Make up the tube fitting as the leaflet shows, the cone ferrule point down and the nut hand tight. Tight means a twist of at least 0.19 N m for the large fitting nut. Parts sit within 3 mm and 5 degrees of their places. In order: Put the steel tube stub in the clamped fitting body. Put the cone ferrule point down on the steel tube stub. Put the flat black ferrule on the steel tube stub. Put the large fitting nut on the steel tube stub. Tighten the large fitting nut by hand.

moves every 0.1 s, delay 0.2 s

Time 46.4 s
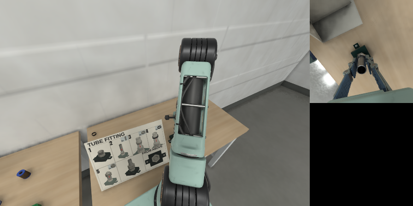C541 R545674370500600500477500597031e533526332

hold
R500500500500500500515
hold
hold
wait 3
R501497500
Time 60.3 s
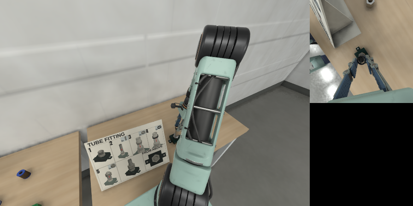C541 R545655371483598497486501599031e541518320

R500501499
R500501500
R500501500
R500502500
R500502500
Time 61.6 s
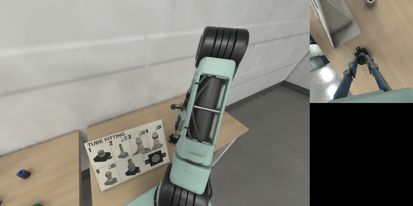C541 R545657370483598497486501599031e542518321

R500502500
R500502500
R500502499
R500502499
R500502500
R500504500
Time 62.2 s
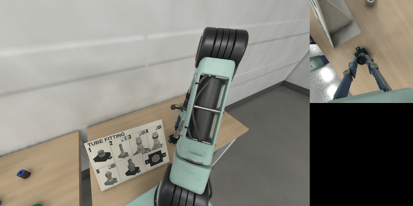C541 R545658370483598497486501599031e542519321

R500505500
R500505500
R500505500
R500505501
R500505501
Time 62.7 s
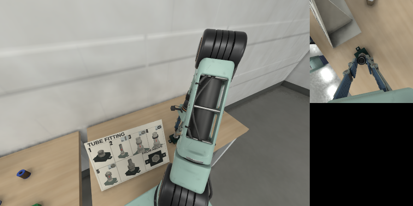C541 R545660370483598497486501599031e543520323

R500506500
R500506499
R500505499
R500505500
R500505501
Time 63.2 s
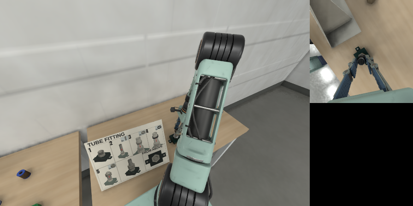C541 R545663370483598497486501599031e544522325

R500505500
R500505500
R500506500
R500506500
R500505500
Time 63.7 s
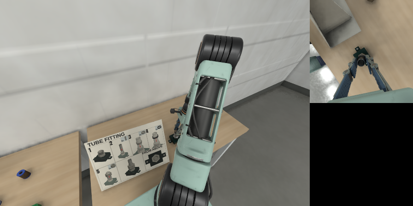C541 R545666370483598497486501599031e544523326

R500505500
R501505500e498503505
R500505500e497503504
R500505500
R500505500
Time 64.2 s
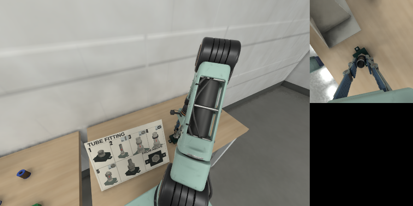C541 R545669370482598497486501599031e545525328

R500505500
hold
R500502500
R500502500
R500502500
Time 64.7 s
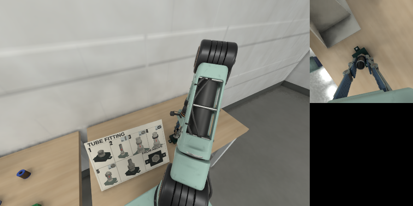C541 R545671370483598497486501599031e545527330

R500501500
R500501500
R500502500
R500502500
R500500500
hold
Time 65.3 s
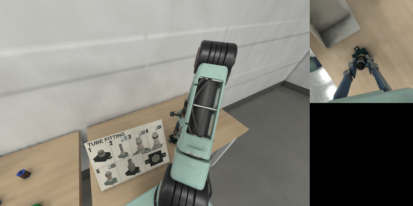C541 R545672370482598497486500599031e545527330

hold
hold
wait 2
R500500500500500500514
hold
hold
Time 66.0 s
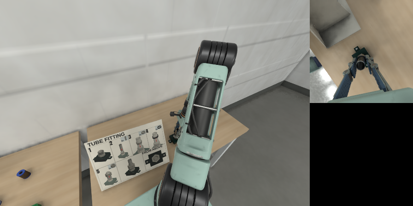C541 R545672370483598497486501599035e545527330

hold
hold
hold
R500496500
R500491500
R501483500
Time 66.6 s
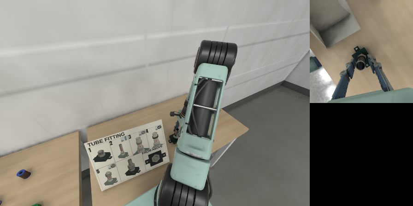C541 R545672370483598497486501599046e545527330

R501474499500500500503
R501465500
R499460502
R495464511
R491473522499500499500
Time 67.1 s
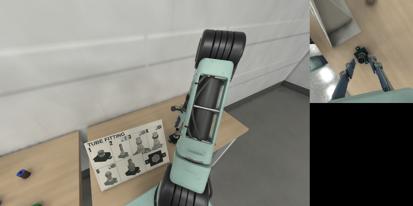C541 R545656370483598498486500599049e541518320

R486488533
R482500539500501498500
R480505541500501497503
R478504540501501497500
R474505538501501498500
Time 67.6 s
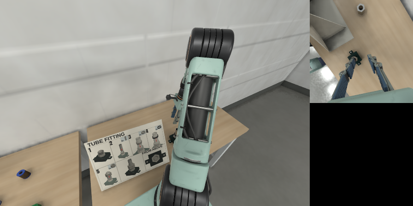C541 R537650388486599497487502599050e535521326

R470506533501501498500
R464508525501501497500
R458508516501501497500e471509510
R456508505502501497500e470504503
R457508495502501498503e472500498
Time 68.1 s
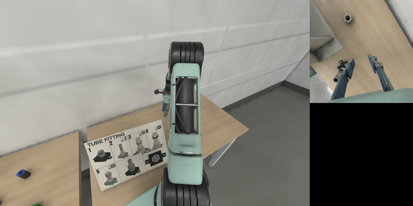C541 R519653404491600497488502599052e523530336

R457508488501501498500e473498496
R458509486501501497504
R457510485501501497500
R458510484500501498500
R459511484500501498500
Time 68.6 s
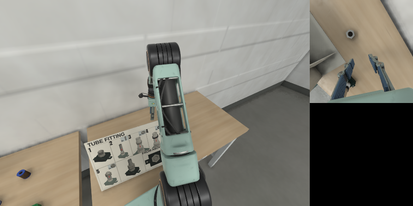C541 R495658398496600499491500600056e507529334

R461514484500501498500
R465521486500501498500
R472528489
R482530493
R490528496500500500503
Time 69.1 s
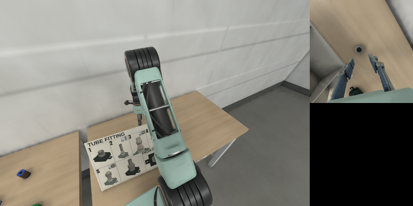C541 R475668390500600499493501600056e494534334

R497519498
R500511499
R500505500
hold
hold
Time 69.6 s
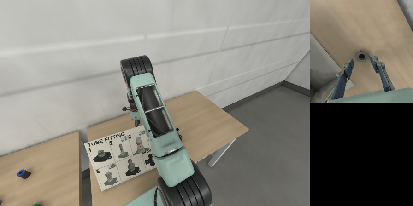C541 R473678389500600499493501600059e490540337

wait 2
R500502500500500500497
R500505501
R500507501501500500496
R499509501
R499511501
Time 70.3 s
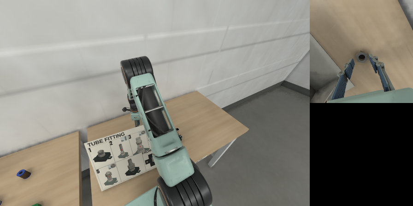C541 R473679389500600499493501600054e490541338

R500513501
R500513501500501500496
R500511501
R500509500
R499505500
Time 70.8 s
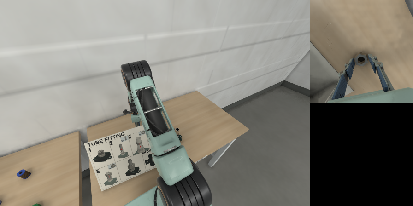C541 R472685390500600500493500600050e489545340

R499502500
R500501500
hold
hold
hold
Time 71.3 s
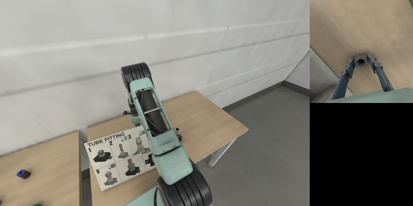C541 R472688390500600500493500600050e489547341

R500500500500500500496
R500500499500500500484
hold
hold
hold
hold
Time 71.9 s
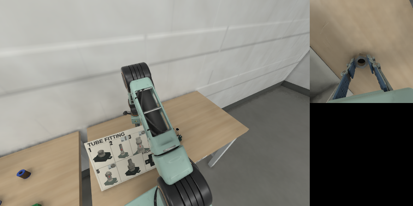C541 R472688389500600500493500600041e489547341

R500500500500500500504
hold
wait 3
R501496500
R501491500
R501482501
